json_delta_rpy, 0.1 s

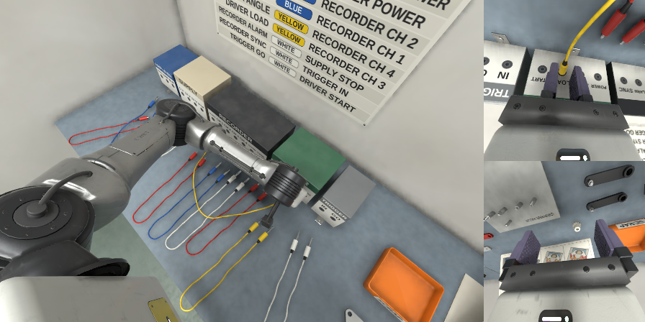R 356 -446 957, 0 0 -100, 0 100 0, 94. L 453 131 900, 37 4 -93, -9 100 1, 22. Base. Head 50 62. Camera 201 49 1510, 30 36 -88, 77 -64 0

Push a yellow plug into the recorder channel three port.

{"left": {"position": {"x": -2.0, "y": 2.5, "z": 5.1}, "rotation": {"roll": -0.2, "pitch": 0.1, "yaw": 0.0}}}
